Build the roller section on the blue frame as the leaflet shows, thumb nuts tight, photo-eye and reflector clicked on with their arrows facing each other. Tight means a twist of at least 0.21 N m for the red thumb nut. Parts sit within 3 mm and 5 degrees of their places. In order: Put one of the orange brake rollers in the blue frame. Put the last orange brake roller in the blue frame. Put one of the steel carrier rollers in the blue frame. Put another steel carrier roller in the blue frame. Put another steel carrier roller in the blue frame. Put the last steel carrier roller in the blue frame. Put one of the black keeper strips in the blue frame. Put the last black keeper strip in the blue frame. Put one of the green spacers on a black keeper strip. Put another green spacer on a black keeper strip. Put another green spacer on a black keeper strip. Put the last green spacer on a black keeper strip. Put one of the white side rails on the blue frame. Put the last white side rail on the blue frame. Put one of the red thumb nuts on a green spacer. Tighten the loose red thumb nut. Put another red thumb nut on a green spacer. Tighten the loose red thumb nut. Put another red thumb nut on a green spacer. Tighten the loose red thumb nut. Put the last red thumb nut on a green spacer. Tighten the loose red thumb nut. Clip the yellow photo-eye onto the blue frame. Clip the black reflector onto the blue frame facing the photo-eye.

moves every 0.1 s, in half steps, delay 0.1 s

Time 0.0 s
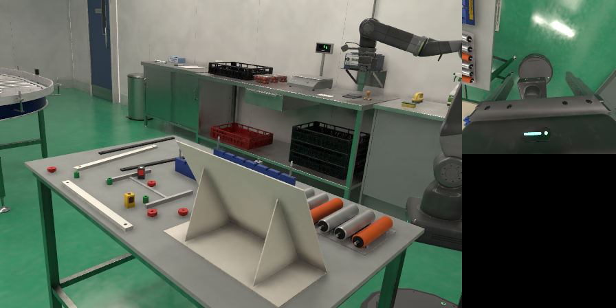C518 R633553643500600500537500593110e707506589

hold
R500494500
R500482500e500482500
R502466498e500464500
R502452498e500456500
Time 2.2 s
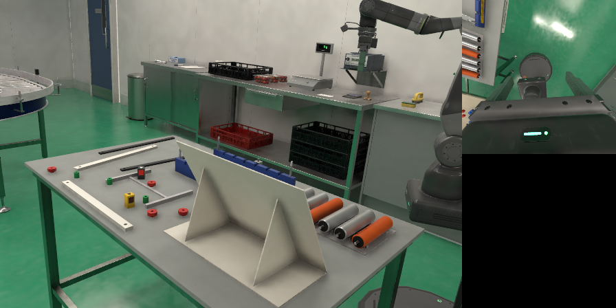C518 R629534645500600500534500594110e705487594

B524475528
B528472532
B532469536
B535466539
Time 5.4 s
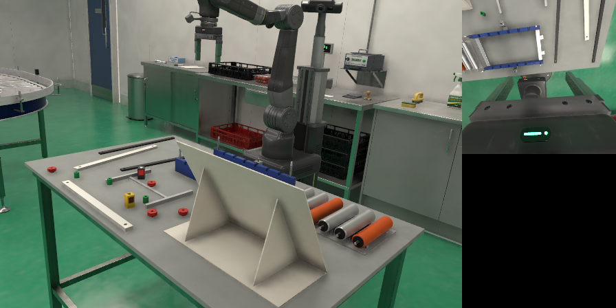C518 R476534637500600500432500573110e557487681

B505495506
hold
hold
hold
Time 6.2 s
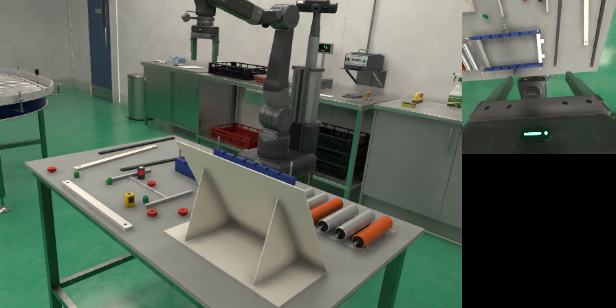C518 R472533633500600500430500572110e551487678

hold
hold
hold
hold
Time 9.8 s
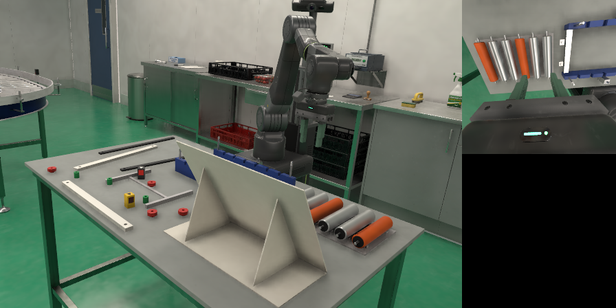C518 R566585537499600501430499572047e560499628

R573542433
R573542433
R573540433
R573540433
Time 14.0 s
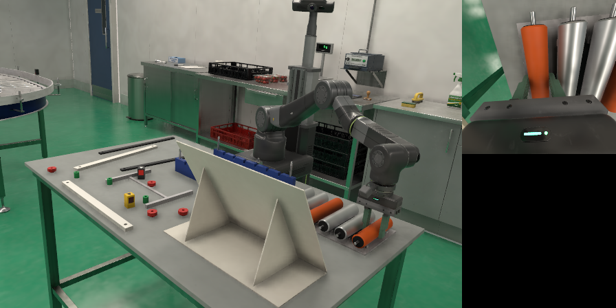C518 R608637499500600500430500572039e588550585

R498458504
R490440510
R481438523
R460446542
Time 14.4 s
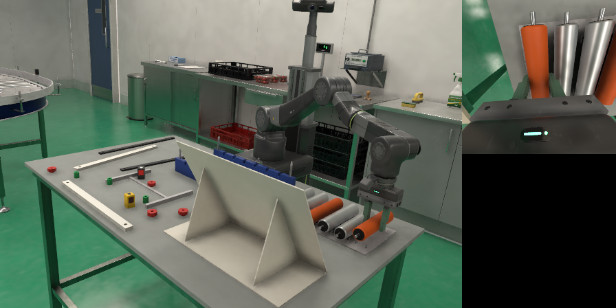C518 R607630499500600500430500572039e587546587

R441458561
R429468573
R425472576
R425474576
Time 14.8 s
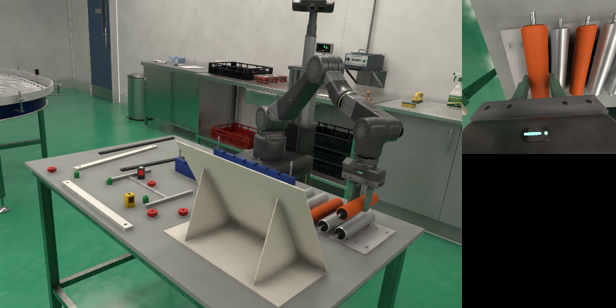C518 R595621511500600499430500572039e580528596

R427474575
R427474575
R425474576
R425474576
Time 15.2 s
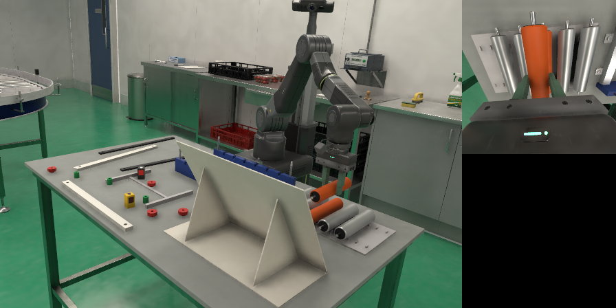C518 R579616527500600499430500572039e571513609

R425474576
R425474576
R425476576
R427476575
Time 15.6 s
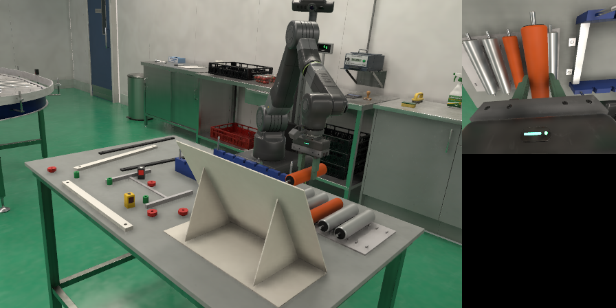C518 R562611543500600499430501572039e562502622

R427476575
R425478576
R425482576
R425490576
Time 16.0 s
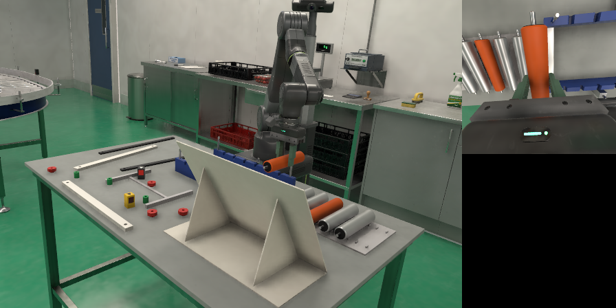C518 R546607559500600499430501572039e554495635

R425502576
R427520571
R435538565
R450560548
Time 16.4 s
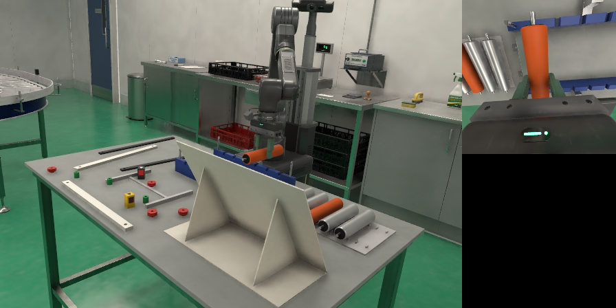C518 R530608575500600499430501572039e549491646

R467572532
R485560517
R494540506
R498522502
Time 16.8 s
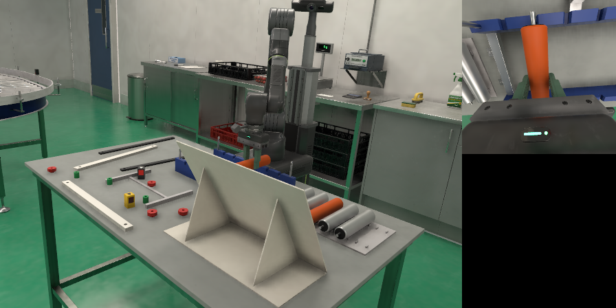C518 R522622583500600500430500572039e545493640

R500512502
hold
hold
hold
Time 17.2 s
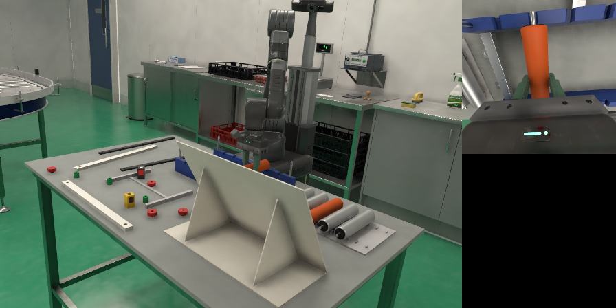C518 R522625583500600500430500572039e545494637

R500508502
R500518502
R500522502
R500520502
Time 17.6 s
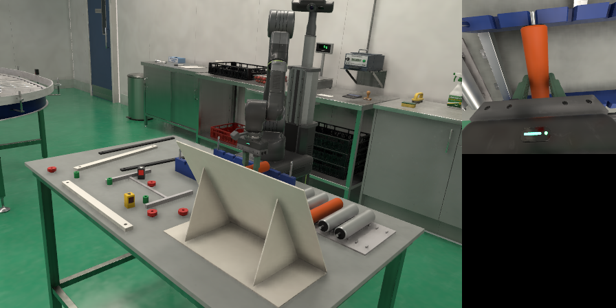C518 R522628583500600500430500572039e545495635

R500518502
R500516502500502500514
R500510502500502500508
R500502502500500500500
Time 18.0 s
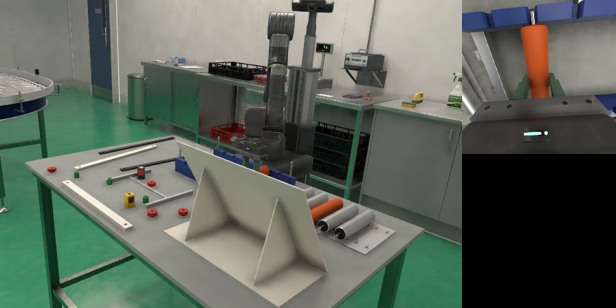C518 R522632583500600500430500572039e544497631

hold
hold
hold
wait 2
R500480502
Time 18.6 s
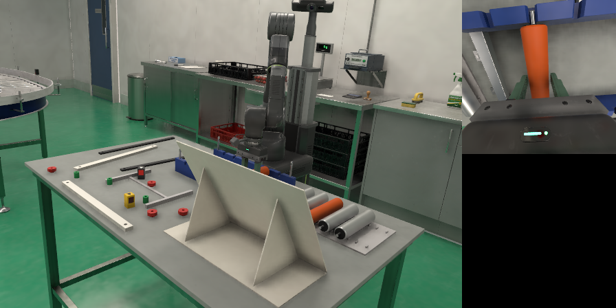C518 R522632583500600500430500572047e544497630

R500460502
R506448498
R515448487
R534462466
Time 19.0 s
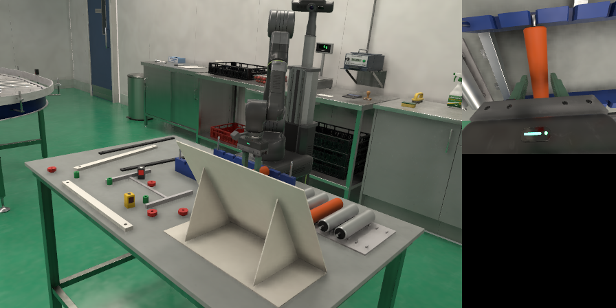C518 R523625583500600500431500572047e545495636

R554478447
R567490435
R573496431
R573500429
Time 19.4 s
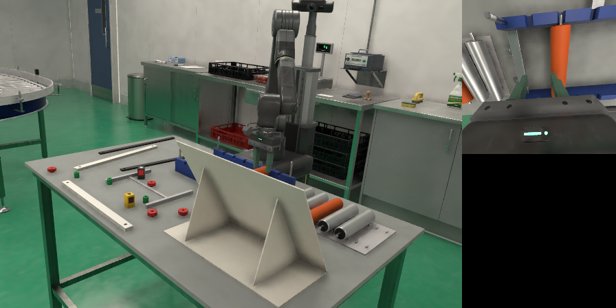C518 R534620572499600500430500572047e550495635

R573500429
R573498431
R573498431
R573500429
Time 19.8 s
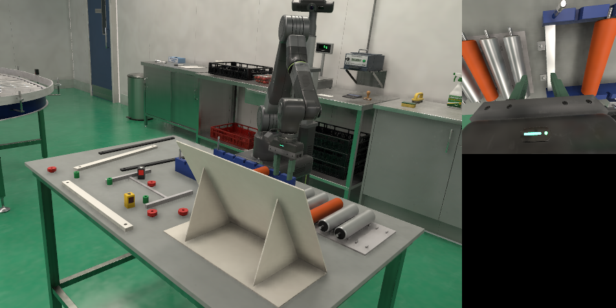C518 R550620556499600500431499572047e557500625

R573500429
R573498429
R571500431
R563510439
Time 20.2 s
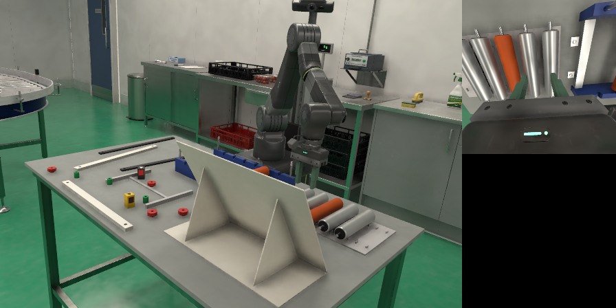C518 R566620540499600500431499572047e565507615

R552520452
R533526470
R513526487
R504520498
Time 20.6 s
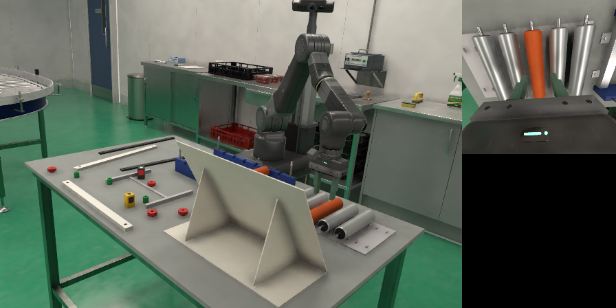C518 R578624529499600500431499572047e571515607

R500510502
R500504502
hold
hold
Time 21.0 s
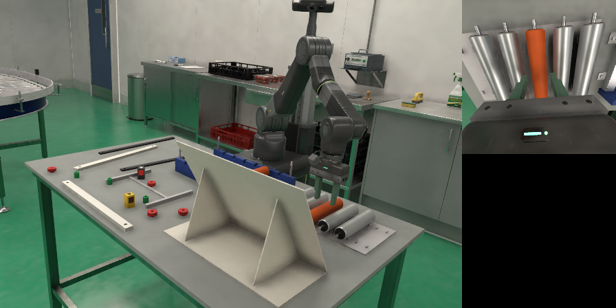C518 R578627529500600500430500572047e571516605

hold
R500512504
R500526504
R500538502
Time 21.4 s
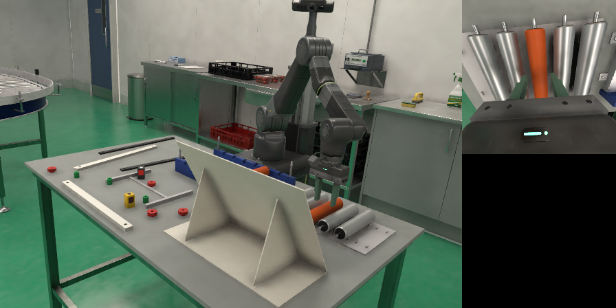C518 R578629529500600500430500572047e572517605

R500540502
R498534502
R498522502
R498510502
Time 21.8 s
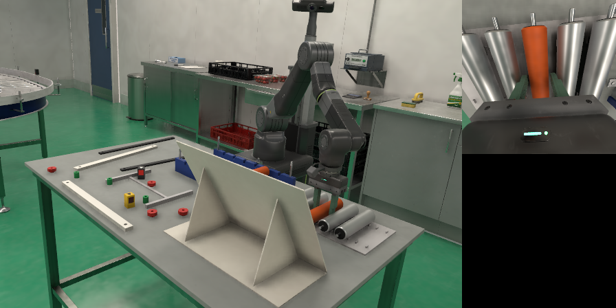C518 R578637529500600500430500572047e573520601

R500502502
hold
R500498502500500500477
hold
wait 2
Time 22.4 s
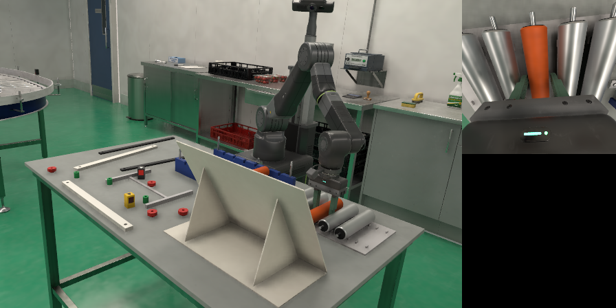C518 R578638529500600500430500572047e573521601

hold
hold
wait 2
R498478502
R498454504
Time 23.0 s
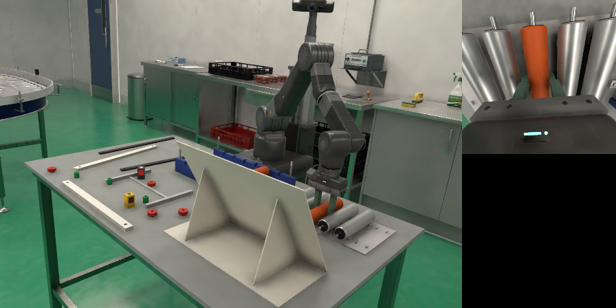C518 R578638529500600500430500572039e573521601

R492424508
R487404515
R469402531
R452416548
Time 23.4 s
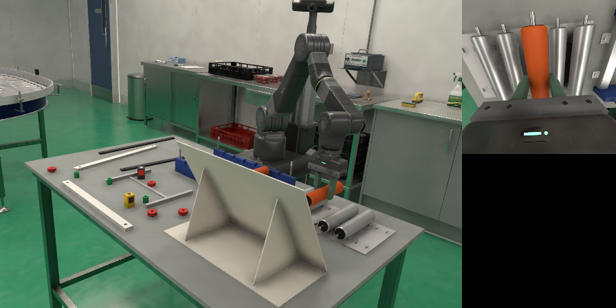C518 R576621531500600500430500572039e570514608

R439436563
R431454571
R425470576
R424482578
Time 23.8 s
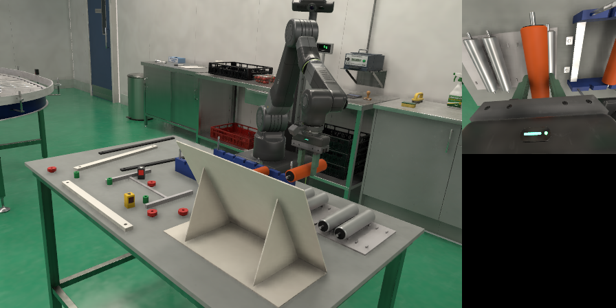C518 R562608545500600500430500572039e562502622

R422490580
R422494580
R422496580
R422498580
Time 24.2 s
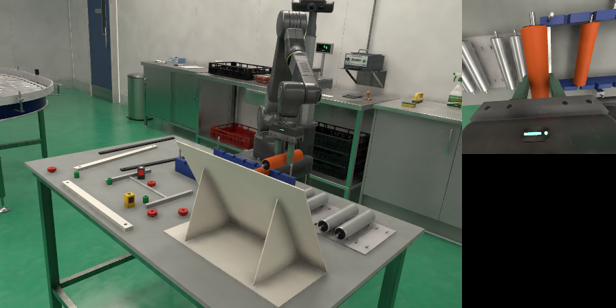C518 R545607561500600500430500572039e554495635

R422500580
R424500578
R422498578
R422498580
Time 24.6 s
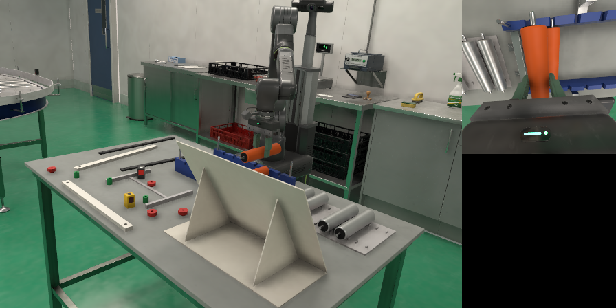C518 R528607578500600500430500572039e549491647

R422498580
R422498578
R422502578
R422506578
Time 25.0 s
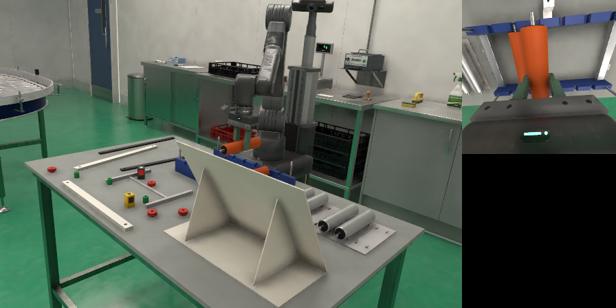C518 R511607595500600500430501572039e545489657

R423518576
R429534569
R443554557
R458566542
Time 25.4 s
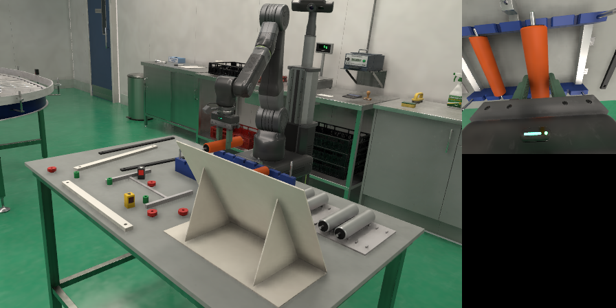C518 R495613611500600500430501572039e541489659

R475558523
R490544508
R498526502
R500514500
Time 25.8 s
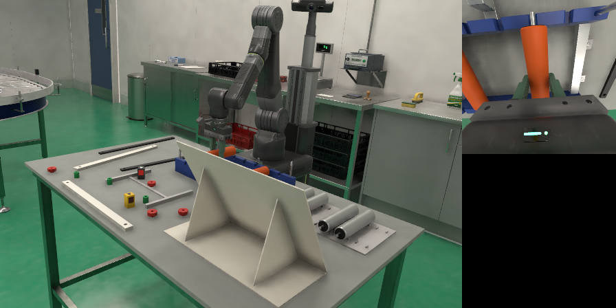C518 R491625615500600500431500572039e533491651

hold
hold
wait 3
R502500500
hold
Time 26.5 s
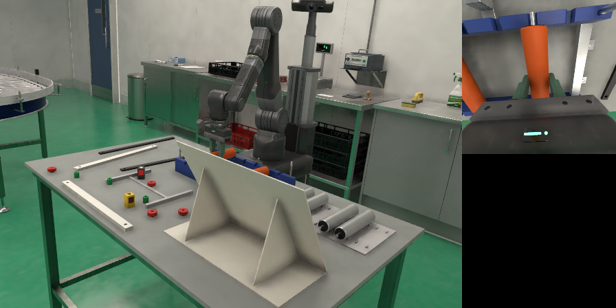C518 R490626615500600500430500572039e532492649

R502498500
hold
hold
R502512502
R504526502
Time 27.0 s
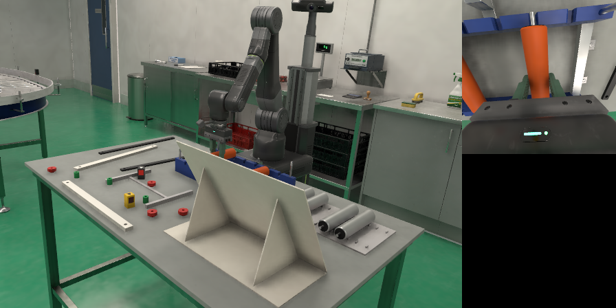C518 R491626615500600500430500572039e532492649

R502528502
R500524502500500500515
R500514502500500500508
hold
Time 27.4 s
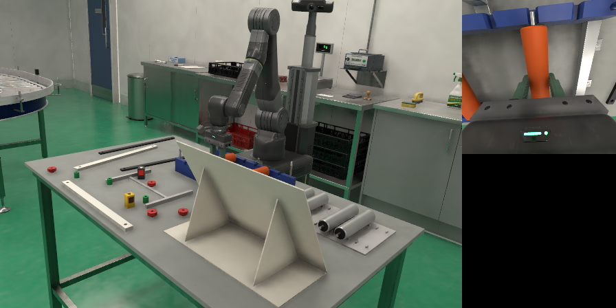C518 R491632615500600500430500572039e529494644

hold
hold
hold
R502480502
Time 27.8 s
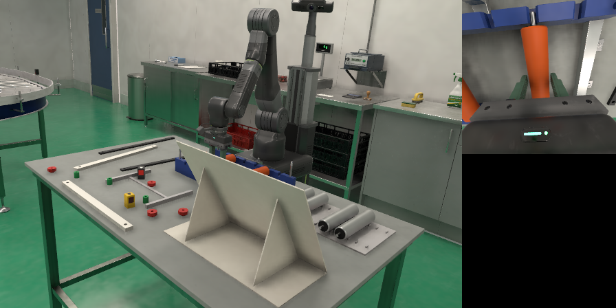C518 R491632615500600500430500572047e529494644

R502460500
R508448494
R517448485
R536462464
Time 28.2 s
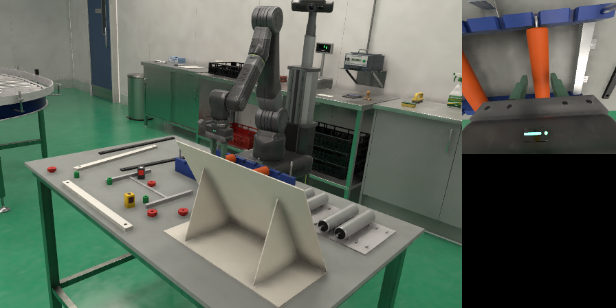C518 R492624614500600500430500572047e533492650

R557478443
R569492431
R573498427
R575500424
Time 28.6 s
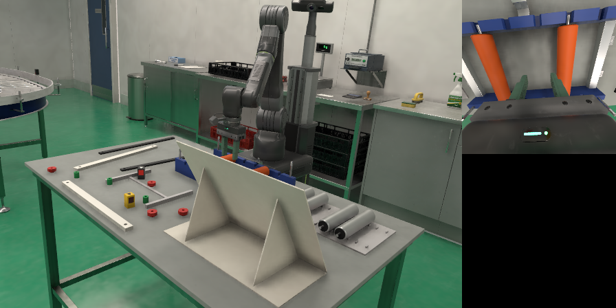C518 R505619602499600501430499572047e540490651

R577500424
R577500424
R575500424
R575500424
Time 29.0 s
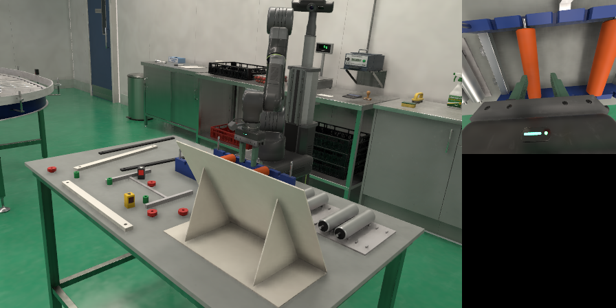C518 R521619585499600501430499572047e545492644

R575500424
R575500424
R575500424
R575500426
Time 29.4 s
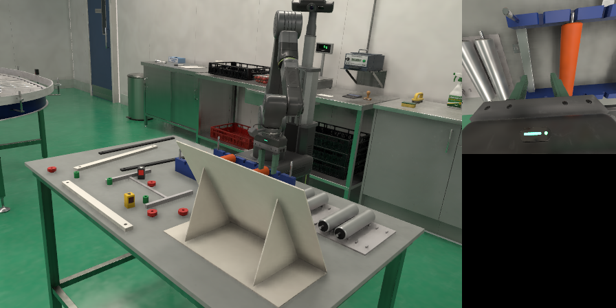C518 R538619568499600501430499572047e551495634

R575500426
R575500426
R575500426
R573500427
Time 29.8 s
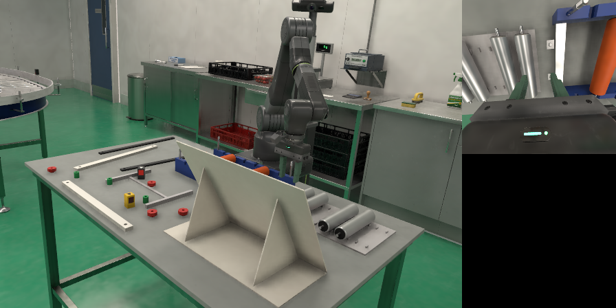C518 R555620552499600501430499572047e558501624

R573500427
R575498426
R575498426
R573498429
